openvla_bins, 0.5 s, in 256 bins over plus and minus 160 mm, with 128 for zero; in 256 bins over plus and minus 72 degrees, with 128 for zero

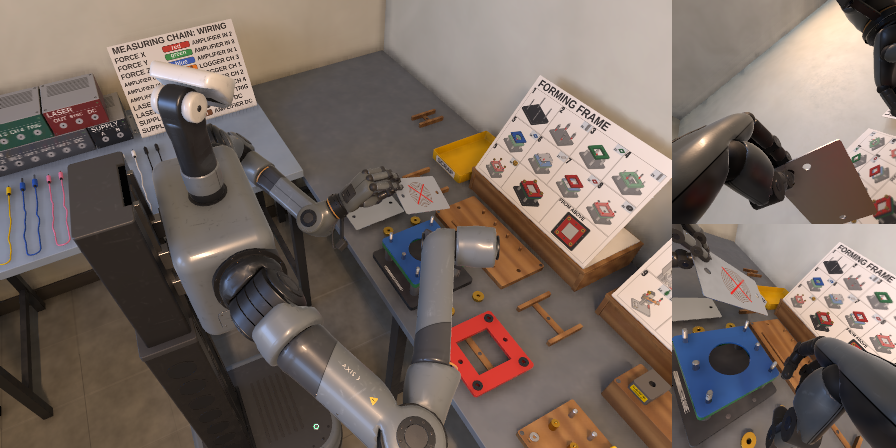R 275 87 1047, -10 62 78, 55 -62 56, 21, tips 17 21 107, 26 72 109, 6 44 75, -13 40 67. L 147 -92 1136, 93 -19 33, -17 58 80, 0, tips 17 -39 121, 24 -49 123, 6 -52 124, -13 -48 121. Base. Camera 1014, -3 -67 -74

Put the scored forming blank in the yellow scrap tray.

128 128 128 133 148 157 53 128 128 128 128 128 128 128 128 128 128 128 128 144 65 192 129 127 128 0 128 128 129 128 128 128 128 129 127 128 128 128 128 128 128
